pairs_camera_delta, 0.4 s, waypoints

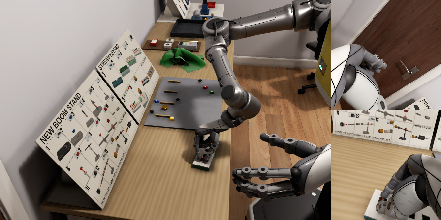R 132 162 1064, -13 97 21, -92 -20 34, 0, tips 17 39 135, 17 63 136, 7 47 74, -11 45 66. L 168 84 574, -79 -15 60, 56 -57 60, 104, tips 9 10 133, 25 -112 135, 6 -113 135, -11 -113 131. Base. Camera 794, -3 -82 -58

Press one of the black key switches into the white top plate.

R: position x=+0 y=+4 z=+3 grip=-1 thumb thumb_x=+1 thumb_y=+5 thumb_z=-1 index index_x=+0 index_y=-4 index_z=-1 middle middle_x=+0 middle_y=+0 middle_z=+0 ring ring_x=+0 ring_y=+0 ring_z=+0 | L: position x=+0 y=+0 z=+0 | base forward=+0 left=+0 turn_left=+0.0
